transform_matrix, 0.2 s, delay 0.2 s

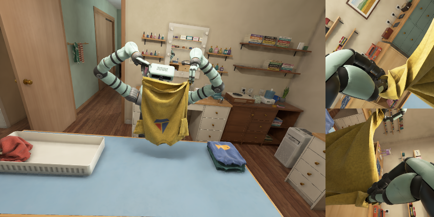R 435 -125 1328, 58 0 -82, 32 92 23, 0, tips 13 34 106, 20 40 105, 6 41 107. L 437 147 1326, 30 0 -95, -92 27 -29, 0, tips 15 -42 100, 19 -50 106, 4 -41 103. Base. Camera 1271 -110 1514, -91 12 -41, 8 99 11
right matrix: -0.751 0.323 0.576 0.435 0.398 0.918 0.004 -0.125 -0.527 0.232 -0.818 1.328; gripper: 0.000; thumb: 0.013 0.034 0.106; index: 0.020 0.040 0.105; middle: 0.006 0.041 0.107
left matrix: -0.262 -0.917 0.301 0.437 -0.962 0.274 -0.003 0.147 -0.080 -0.290 -0.954 1.326; gripper: 0.000; thumb: 0.015 -0.042 0.100; index: 0.019 -0.050 0.106; middle: 0.004 -0.041 0.103
base: 0.000 0.000 0.000

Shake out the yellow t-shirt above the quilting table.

right matrix: -0.726 0.394 0.564 0.386 0.481 0.877 0.006 -0.124 -0.492 0.276 -0.826 1.327; thumb: 0.015 0.058 0.096; index: 0.016 0.029 0.100; middle: 0.004 0.032 0.102
left matrix: -0.260 -0.914 0.312 0.389 -0.962 0.274 0.000 0.148 -0.085 -0.300 -0.950 1.325; thumb: 0.018 -0.068 0.082; index: 0.016 -0.021 0.090; middle: 0.004 -0.034 0.098
